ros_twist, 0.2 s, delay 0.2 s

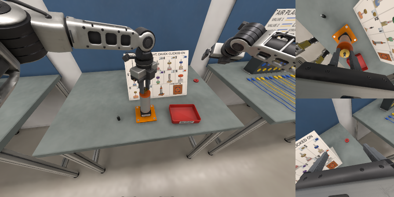R 615 -349 286, 73 -22 -64, -30 -96 0, 110. L 479 14 203, 0 0 -100, 75 -66 0, 29. Base. Head 0 46. Camera 120 0 508, 70 0 -72, 0 -100 0

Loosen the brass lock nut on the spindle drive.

right_twist: {linear: {x: 0.000, y: 0.000, z: 0.000}, angular: {x: 0.00, y: 0.00, z: 0.00}}
right_gripper: {position: 0.110}
left_twist: {linear: {x: 0.000, y: 0.005, z: -0.004}, angular: {x: 0.00, y: 0.00, z: 1.85}}
left_gripper: {position: 0.016}
cmd_vel: {linear: {x: 0.000, y: 0.000}, angular: {z: 0.00}}
head: {pan: 0.00, tilt: 0.00}
